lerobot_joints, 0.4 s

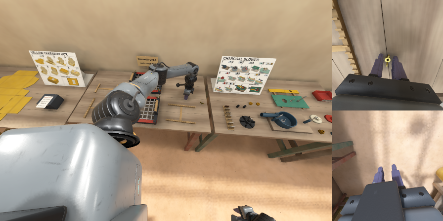R joints 59 11 -80 43 -69 -23 115, 554 -130 771, 0 -1 -100, 0 -100 1, 24. L joints 39 64 -46 45 -72 -11 35, 400 672 838, 0 0 -100, 44 90 0, 26. Torso joints 487. Base. Head 85 58. Camera 166 69 1606, 5 53 -85, 100 -9 0
{"right_j1.pos": 58.7, "right_j2.pos": 10.6, "right_j3.pos": -79.5, "right_j4.pos": 42.7, "right_j5.pos": -68.7, "right_j6.pos": -23.4, "right_j7.pos": 114.8, "right_grip.pos": 25, "left_j1.pos": 38.9, "left_j2.pos": 64.1, "left_j3.pos": -46.3, "left_j4.pos": 44.8, "left_j5.pos": -72.5, "left_j6.pos": -10.7, "left_j7.pos": 34.8, "left_grip.pos": 27, "t1.pos": 487.0, "forward.pos": 0.0, "left.pos": 0.0, "turn_left.pos": 0.0, "pan.pos": 84.9, "tilt.pos": 57.9}

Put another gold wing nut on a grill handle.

{"right_j1.pos": 58.7, "right_j2.pos": 10.6, "right_j3.pos": -79.5, "right_j4.pos": 42.6, "right_j5.pos": -68.7, "right_j6.pos": -23.4, "right_j7.pos": 114.7, "right_grip.pos": 25, "left_j1.pos": 39.0, "left_j2.pos": 63.5, "left_j3.pos": -46.5, "left_j4.pos": 43.9, "left_j5.pos": -72.1, "left_j6.pos": -10.7, "left_j7.pos": 34.3, "left_grip.pos": 31, "t1.pos": 487.0, "forward.pos": 0.0, "left.pos": -0.1, "turn_left.pos": 0.0, "pan.pos": 84.9, "tilt.pos": 58.0}
